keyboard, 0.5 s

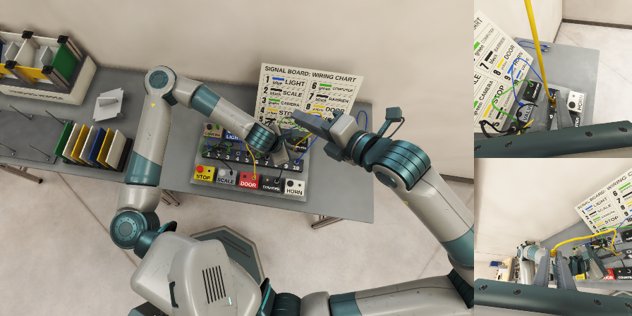R 154 582 324, -52 53 67, 54 81 -22, 13. L 209 912 360, 55 82 14, 24 0 -97, 12. Base. Camera 1157, 0 94 35, 100 0 0

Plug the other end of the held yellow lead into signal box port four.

R> d14 f94 s4 i3 q7 l18 x13 L> a3 f21 w46 x12
